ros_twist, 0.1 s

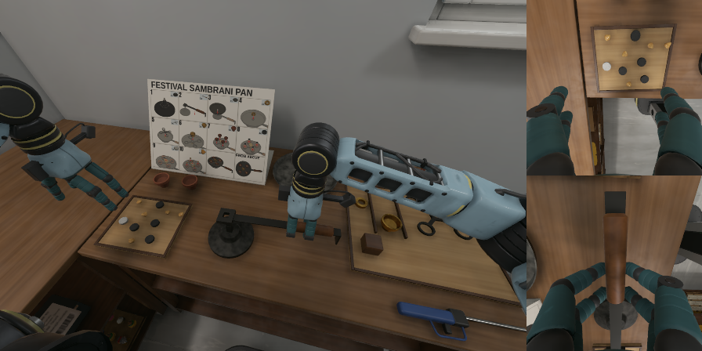R 403 -8 97, -1 0 -100, -100 -4 1, 17, tips 19 -15 130, 19 18 131, -19 18 131, -19 -15 130. L 343 455 166, 0 0 -100, 0 -100 0, 112, tips 19 66 131, 19 -66 131, -19 -66 131, -19 66 131. Base. Head 12 45. Camera 133 19 521, 69 15 -71, 21 -98 0

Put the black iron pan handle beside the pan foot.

right_twist: {linear: {x: 0.000, y: 0.000, z: 0.000}, angular: {x: 0.00, y: 0.00, z: 0.00}}
right_gripper: {position: 0.002}
right_thumb: {thumb_x: 0.000, thumb_y: 0.000, thumb_z: 0.000}
right_index: {index_x: 0.000, index_y: 0.000, index_z: 0.000}
right_middle: {middle_x: 0.000, middle_y: 0.000, middle_z: 0.000}
right_ring: {ring_x: 0.000, ring_y: 0.000, ring_z: 0.000}
left_twist: {linear: {x: 0.000, y: 0.000, z: 0.000}, angular: {x: 0.00, y: 0.00, z: 0.00}}
left_gripper: {position: 0.112}
left_thumb: {thumb_x: 0.000, thumb_y: 0.000, thumb_z: 0.000}
left_index: {index_x: 0.000, index_y: 0.000, index_z: 0.000}
left_middle: {middle_x: 0.000, middle_y: 0.000, middle_z: 0.000}
left_ring: {ring_x: 0.000, ring_y: 0.000, ring_z: 0.000}
cmd_vel: {linear: {x: 0.000, y: 0.000}, angular: {z: 0.00}}
head: {pan: 0.00, tilt: 0.00}
